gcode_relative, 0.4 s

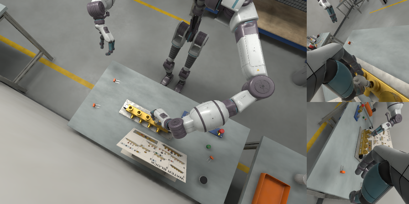R 524 -398 204, 49 -9 -86, 18 98 0, 48, tips 22 24 153, 30 92 155, 6 92 154. L 727 178 146, 22 -13 -97, 38 92 -4, 19, tips 22 -37 153, 34 -77 155, 9 -76 154. Camera 925 260 1219, -26 -15 -95, -56 83 2

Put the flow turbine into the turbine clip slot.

T1 G91 G1 X0.1 Y-0.1 Z0.0
T2 G91 G1 X0.2 Y0.4 Z-6.8 A-0.1 B2.2 C-0.5 S4.1
